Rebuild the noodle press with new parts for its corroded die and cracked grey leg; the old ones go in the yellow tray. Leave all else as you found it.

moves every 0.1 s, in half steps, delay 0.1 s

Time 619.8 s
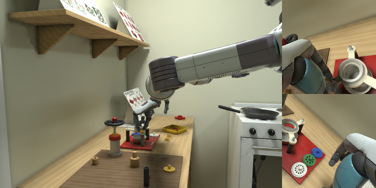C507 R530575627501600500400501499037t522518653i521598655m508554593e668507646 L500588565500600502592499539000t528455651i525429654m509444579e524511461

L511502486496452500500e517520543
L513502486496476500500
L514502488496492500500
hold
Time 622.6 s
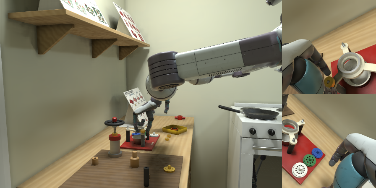C507 R530575627500600500400500500037t522518653i521598655m508554593e668506646 L501588563499600499599501489018t521469654i522415655m509446593e521506450

L500498500503596496500e488470419
L499498498503594496500e491468430
L500500500503590496500e492454453
L498496501504576498500e493446477
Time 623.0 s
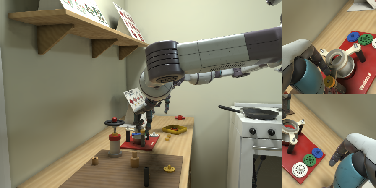C507 R530575627500600500400500500037t522518653i521598655m508554593e668506646 L502588562499600498563499423019t521469654i522414655m509446593e518496433

L498498501504562498500e495454491
L505500502503556496500
L509500504503554496500i500503500
L513500509501550497500i501505500
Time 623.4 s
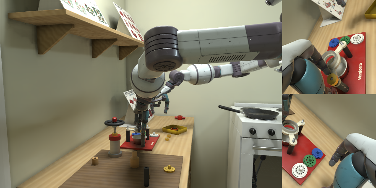C507 R529575626501600500400501499037t522518653i521598655m508554593e668506646 L499588561499600499531500405020t521469654i522411655m509446593e517489432

L519500511499550498500
L523500511499550498500i501505499e504554500
L524500508500552496500i501504499e509588495
L518502504499560498500i500501500e513606504
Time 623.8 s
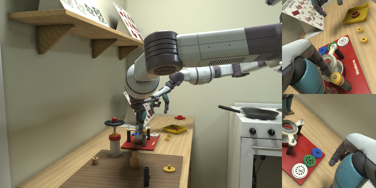C507 R530575627501600500400501500037t522518653i521598655m508554593e668506646 L501588563499600500497500400017t521469654i523417654m509446593e517492432

L500502500499566498500i500499500e519606519
L497502499499572498500i499498500e525602544
L497502499499582498500e528576571
L502502499497590499500i499498501
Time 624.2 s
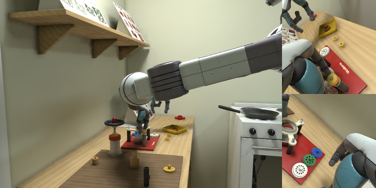C507 R530574627500600500400500500037t522518653i521598655m508554593e668507646 L501588563499600501450500413017t521469654i523416654m509446593e521514436

L504500503497594499500i500499500
L504502503497588499500
L503500501495566498500
L500498500496540500500i500501500e510482564
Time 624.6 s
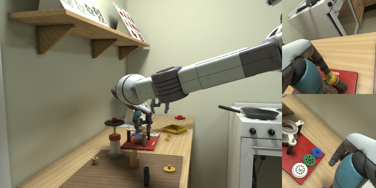C507 R530575627500600500400500500037t522518653i521598655m508554593e668506646 L502588563500600502407501465019t521469654i522414655m509446593e526517461

L499498498496520500500
Li500502500
hold
Li500504500
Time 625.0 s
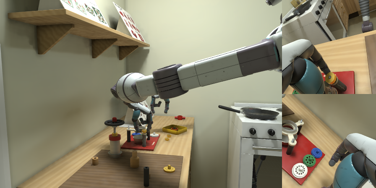C507 R530575627500600500400500500037t522518653i521598655m508554593e668506646 L502588563500600500404500473019t521469654i522412655m509446593e527516465

hold
Li501505499
Lt500496500i500504499
Lt500494500i500503500
Li500502500
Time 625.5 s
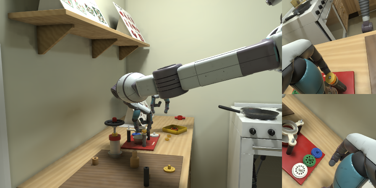C507 R530575627500600500400500500037t522518653i521598655m508554593e668506646 L502588563500600500404500473017t521467654i522413655m509446593e527516466

Lt500495500
Lt500495500
Lt500495500
Lt500495500
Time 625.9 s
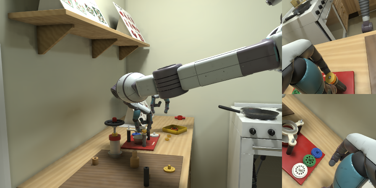C507 R530575627500600500400500500037t522518653i521598655m508554593e668506646 L502588563500600500404500473011t521460654i522412656m509446593e527516466

Lt500495500
Lt500495500
Lt500498499
Lt500496498i501509498m500500499
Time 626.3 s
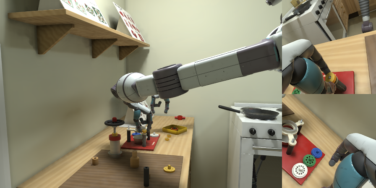C507 R530575627500600500400500500037t522518653i521598655m508554593e668506646 L502588563500600500404500473006t521456653i522413655m509446592e527516465

Lt501491497i502515497m500500496
Lt502487496i503519496
Lm500500496
L499500498500492500500m500500496
L499502498500472500500t501487496m500500496
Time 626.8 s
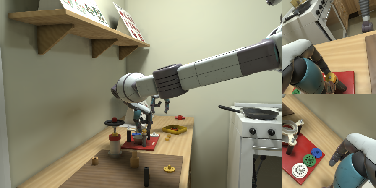C507 R530575627500600500400500500037t522518653i521598655m508554593e668506646 L502588563500600500404500471005t522456653i523415655m509446587e527516465

L499502498501450502500i502516496m500500496
L499502498501428502500e480512404
L498500496502416499500t503486495m500500496e480508391
L498500496502412499500e485504391
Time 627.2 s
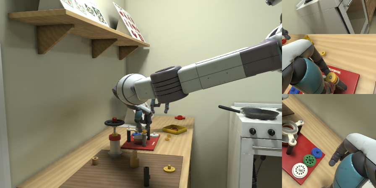C507 R530575627500600500400500499037t522518653i521598655m508554593e668506646 L501588563499600498428498430003t520455653i523417655m509446583e523518448

L502500499503414501500i502513497m500499497e490496402
L501500502504422500500e492486419
L496500502505426502500t507486496m500499498
L495500503504430503500t507486496i499514496
